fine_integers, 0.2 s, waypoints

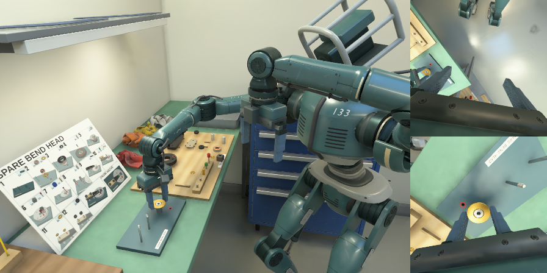R 602 -237 56, 1 1 -100, 97 23 1, 47. L 414 47 327, 0 0 -100, 0 100 0, 110. Base. Camera 853 519 662, -46 -78 -43, -85 52 -4
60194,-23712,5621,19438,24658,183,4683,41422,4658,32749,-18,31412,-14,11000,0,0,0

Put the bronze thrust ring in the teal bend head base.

60179,-23663,5048,19398,24606,96,3683,41417,4654,32750,-17,31412,-13,11000,-64,22,-5
